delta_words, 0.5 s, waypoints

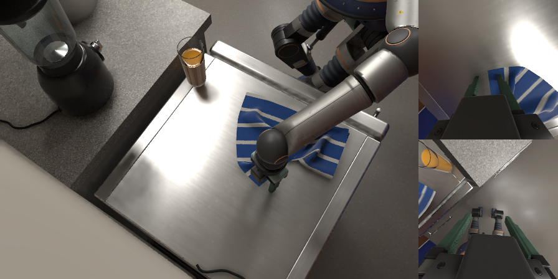R -19 684 841, 0 100 0, -19 0 98, 80. L 60 928 290, -2 100 1, -61 -2 79, 40. Camera 941, -8 91 40, 100 9 0

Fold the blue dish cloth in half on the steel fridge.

R near 1 L down 5 tipaway 0 close 40
